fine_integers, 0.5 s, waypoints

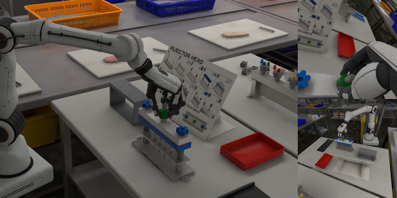R 477 -407 1057, 1 -1 -100, 80 -59 1, 24, tips 23 43 177, 34 89 178, 8 88 177, -15 61 79, -31 59 72. Base. Camera -518 -1332 1811, 62 63 -46, 72 -69 4
47663,-40715,105726,27922,14074,11,2417,2346,4294,17668,3433,8882,17805,830,8798,17729,-1481,6145,7915,-3147,5912,7165,0,0,0

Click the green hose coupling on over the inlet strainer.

47683,-40716,105730,25404,18291,77,882,2536,6992,16767,3137,7398,17292,834,7311,17030,-1514,6182,7869,-3047,5904,7213,1,0,2
